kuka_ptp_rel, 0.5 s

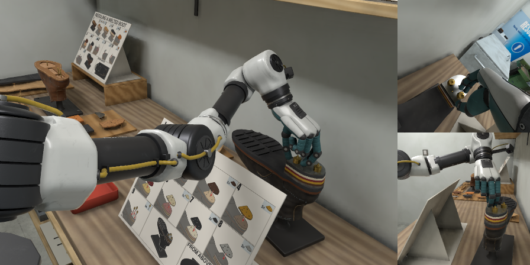R joints 60 28 42 -24 -108 90, 491 -596 239, 0 0 -100, -53 -85 0, 25, tips 15 26 125, 24 67 126, 6 67 125, -10 41 66, -21 39 59. Torso joints 405. Base. Camera -267 -396 658, 90 4 -44, 7 -100 4

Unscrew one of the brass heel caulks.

PTP_REL {A1 -0.59, A2 0.19, A3 1.07, A4 0.44, A5 0.17, A6 -0.96}
GRIP(11.7)
SET_thumb({thumb_x 0.3, thumb_y 5.6, thumb_z 0.4})
SET_index({index_x 0.0, index_y -5.7, index_z 0.0})
SET_middle({middle_x 0.0, middle_y -7.7, middle_z -0.1})
